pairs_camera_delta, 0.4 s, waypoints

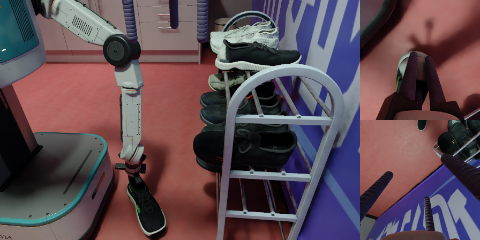R -18 -155 431, 3 84 54, 11 -54 83, 116. L -217 286 1177, -10 66 75, 55 -59 59, 22. Camera 955, -3 -84 -54

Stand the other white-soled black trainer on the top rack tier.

R: position x=+0 y=+0 z=+0 rotation rx=+0.0 ry=+0.0 rz=-0.1 | L: position x=+3 y=-134 z=-71 rotation rx=-3.7 ry=+1.4 rz=-1.4 grip=-22
